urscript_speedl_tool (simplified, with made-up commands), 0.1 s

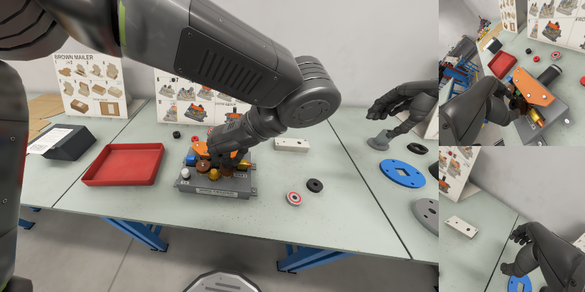R 404 242 305, -14 99 3, 10 -2 100, 58, tips 15 11 124, 21 83 126, 4 83 125, -12 84 122, -27 85 109. L 11 292 237, 0 100 0, 95 0 -31, 10, tips 16 -29 124, 15 -64 126, 7 -45 63, -10 -43 56, -22 -42 51. Base. Head 8 35. Camera 395, -2 71 70, 100 3 0

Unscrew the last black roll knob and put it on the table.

right: speedl(in_tool([0.001, -0.005, -0.003, 0.00, 0.00, 0.00]), a=5)
right: rq_move(102)
right: set_thumb([0.000, 0.000, 0.000])
right: set_index([0.000, 0.000, 0.000])
right: set_middle([0.000, 0.000, 0.000])
right: set_ring([0.000, 0.000, 0.000])
right: set_little([0.000, 0.000, 0.000])
left: speedl(in_tool([-0.001, 0.002, -0.004, 0.00, 0.00, 0.00]), a=5)
left: rq_move(255)
left: set_thumb([0.000, 0.000, 0.000])
left: set_index([0.000, 0.000, 0.000])
left: set_middle([0.000, 0.000, 0.000])
left: set_ring([0.000, 0.000, 0.000])
left: set_little([0.000, 0.000, 0.000])
set_base([0.000, 0.000, 0.00])
set_head([0.00, 0.00])
